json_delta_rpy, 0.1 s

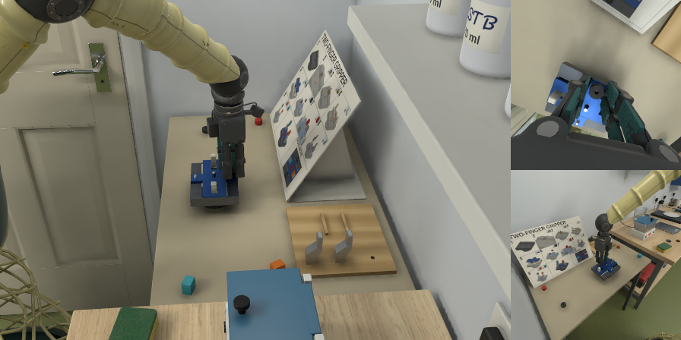R 710 -8 36, 0 0 -100, 8 -100 0, 30. Camera 578 -1078 774, 14 81 -57, 98 -18 0

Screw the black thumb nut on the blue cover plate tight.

{"arm": {"position": {"x": 0.4, "y": -0.4, "z": -0.4}, "rotation": {"roll": 0.0, "pitch": -0.5, "yaw": 11.2}}}
